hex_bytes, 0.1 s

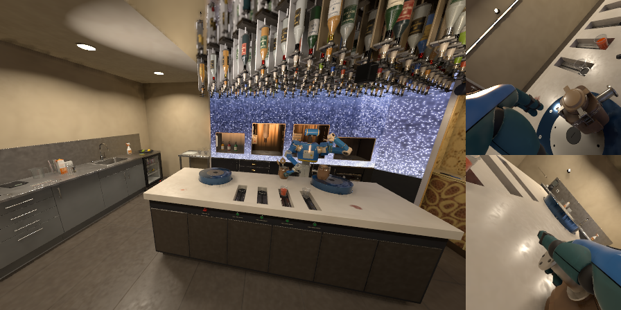R 774 794 1951, -21 97 8, -98 -21 2, 0, tips 64 96 80, 23 71 99, 5 63 97. L 1311 403 1965, 0 100 0, 37 0 93, 96, tips 15 12 123, 21 -106 124, 4 -106 125. Base. Camera 1786, 0 24 97, 100 -2 0

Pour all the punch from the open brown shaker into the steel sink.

7FA82780577F7E9827FFF8008008008007EB7E88007F17F2800800800800800800000800800800800800800800800800800800800
